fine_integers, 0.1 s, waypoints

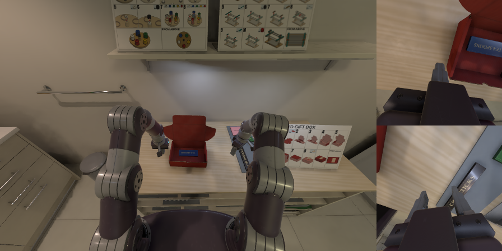R 512 -321 99, 1 3 -100, 62 -78 -2, 58. L 495 160 119, 11 0 -99, -3 -100 0, 0. Base. Camera 26 -1 801, 72 0 -69, -1 -100 0
51170,-32084,9949,-29391,-10274,-346,5818,49531,16006,11882,-31347,455,-1691,0,0,0,0

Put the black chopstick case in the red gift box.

51138,-37084,8949,-29902,-9063,-208,5817,49533,16073,11871,-31402,439,-1664,44,-9,13,6
